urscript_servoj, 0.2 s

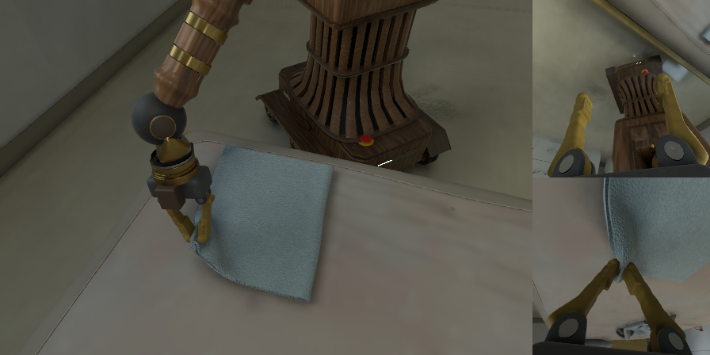R joints 102 28 -40 69 73 -42 125, 445 -626 66, 27 -3 -96, 57 81 13, 7. L joints 119 22 82 100 116 89 -105, 409 51 370, 0 0 -100, 0 -100 0, 100. Torso joints 19. Camera 795 -629 567, -61 24 -75, 42 91 -5
servoj([1.7858, 0.4836, -0.6923, 1.2017, 1.2689, -0.7335, 2.1821]) # right
rq_move(237) # right
servoj([2.0835, 0.3833, 1.4290, 1.7373, 2.0302, 1.5502, -1.8246]) # left
rq_move(0) # left
set_torso([0.019])

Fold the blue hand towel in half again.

servoj([1.7855, 0.4470, -0.7191, 1.2018, 1.1981, -0.7791, 2.1494]) # right
rq_move(236) # right
